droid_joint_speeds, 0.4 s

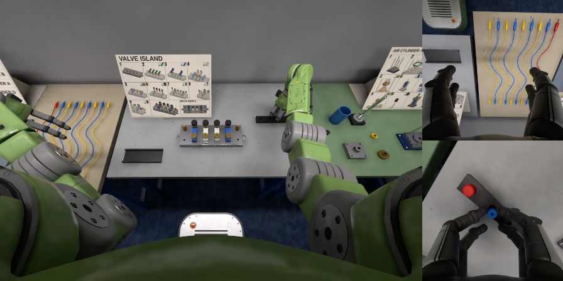R joints 15 41 11 40 144 111 -6, 634 -340 37, 0 0 -100, -71 70 0, 20, tips 18 -18 147, 18 18 147, -18 18 147, -18 -18 147. L joints 50 13 82 21 65 -154 -75, 402 575 252, 0 0 -100, 0 100 0, 126, tips 18 74 147, 18 -74 147, -18 -74 147, -18 74 147. Torso joints 786. Base. Head 0 62. Camera 99 1 764, 47 0 -88, 0 -100 0

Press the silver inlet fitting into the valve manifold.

[0.00, 0.00, 0.00, 0.00, 0.00, 0.00, 0.00, 0.94, 0.001, 0.007, 0.000, 0.000, -0.007, 0.000, 0.000, -0.015, 0.000, 0.000, 0.016, 0.000, 0.00, 0.00, 0.00, 0.00, 0.00, 0.00, 0.00, 0.00, 0.000, 0.000, 0.000, 0.000, 0.000, 0.000, 0.000, 0.000, 0.000, 0.000, 0.000, 0.000, 0.000, 0.000, 0.000, 0.000, 0.00, 0.00]
